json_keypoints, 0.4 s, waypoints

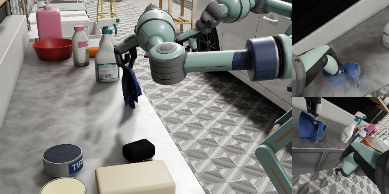R 528 -45 1025, 0 9 -100, 99 15 1, 19, tips 15 23 124, 15 71 125, 7 43 74, -10 40 66. L 645 180 1031, 5 -8 -100, -71 -71 2, 0, tips 12 -36 124, 17 -50 125, 7 -45 63, -10 -43 56. Camera -75 1180 1419, 50 -78 -37, -85 -53 -1
{"right": {"points": [527.8, -56.5, 1144.2, 508.1, -48.4, 1024.5, 547.1, -42.6, 1025.0], "thumb": [14.6, 22.7, 124.2], "index": [14.6, 70.8, 124.8], "middle": [6.5, 43.4, 73.6], "ring": [-9.9, 39.9, 66.1]}, "left": {"points": [638.5, 189.4, 1150.3, 637.5, 172.8, 1031.0, 651.7, 186.9, 1030.6], "thumb": [12.2, -36.3, 124.3], "index": [17.0, -49.8, 125.2], "middle": [6.5, -44.9, 63.0], "ring": [-10.0, -42.7, 55.8]}}

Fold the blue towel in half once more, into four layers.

{"right": {"points": [528.2, -56.1, 1144.1, 508.6, -48.0, 1024.3, 547.2, -42.3, 1024.8], "thumb": [14.5, 22.5, 124.2], "index": [14.4, 70.5, 124.8], "middle": [6.5, 42.8, 73.0], "ring": [-10.0, 39.9, 66.1]}, "left": {"points": [690.2, 242.5, 1125.2, 684.9, 221.0, 1006.8, 699.0, 235.0, 1005.3], "thumb": [18.4, -66.8, 111.1], "index": [23.3, -18.8, 107.5], "middle": [6.5, -45.0, 63.0], "ring": [-10.0, -42.6, 55.9]}}
